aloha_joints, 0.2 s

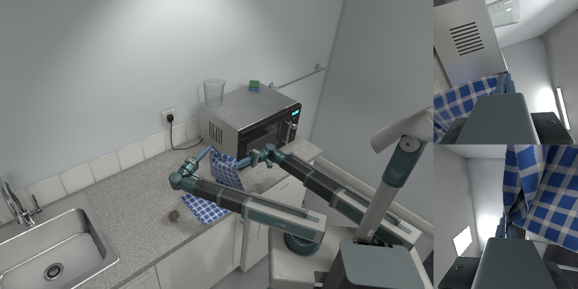R joints -47 125 126 98 -90 2, 321 470 1165, -72 68 14, -13 7 -99, 3. L joints 73 96 97 100 -103 -9, 425 620 1171, 85 -50 17, -24 -8 97, 1. Torso joints 643. Camera -704 448 2107, 78 9 -62, 12 -99 0
[1.276, 0.096, 0.097, 1.746, -1.806, -0.154, 0.01, -0.824, 0.125, 0.126, 1.715, -1.565, 0.034, 0.03, 0.643]

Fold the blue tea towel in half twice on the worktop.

[1.209, 0.093, 0.094, 1.903, -1.755, -0.117, 0.00, -0.792, 0.127, 0.128, 1.862, -1.597, 0.038, 0.00, 0.643]
